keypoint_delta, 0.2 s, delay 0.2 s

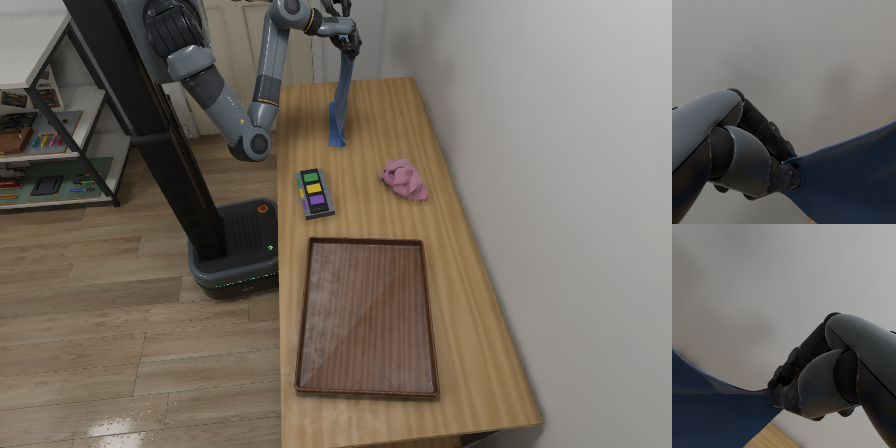R 37 608 1045, 37 93 4, 91 -37 18, 0, tips 17 42 124, 24 52 126, 6 49 125, -14 43 56. L 16 609 1249, 38 92 4, -92 38 -2, 0, tips 17 -37 125, 24 -52 125, 6 -51 126, -14 -43 56. Base. Camera 953, -1 81 59, 100 1 0

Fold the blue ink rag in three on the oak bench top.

R555462507482506497491506498t505533484i498481492m500484490r500499500 L556462507485503499486506499t505463482i499517492m500519488r500500500 B500500500
